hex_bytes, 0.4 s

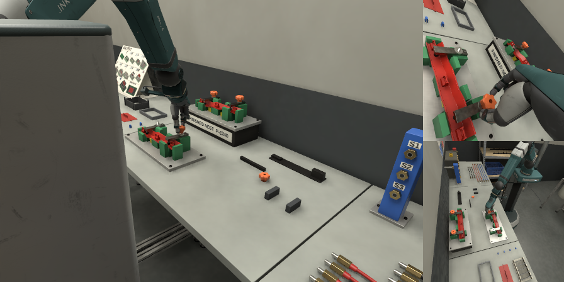R -98 353 884, 0 100 0, 28 0 96, 20, tips 16 23 124, 16 72 125, 7 43 72. Base. Camera 445, 1 42 91, 100 -3 0

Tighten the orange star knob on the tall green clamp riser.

800800800800800800F4176E88F7FD88C7737FC800800800800800800
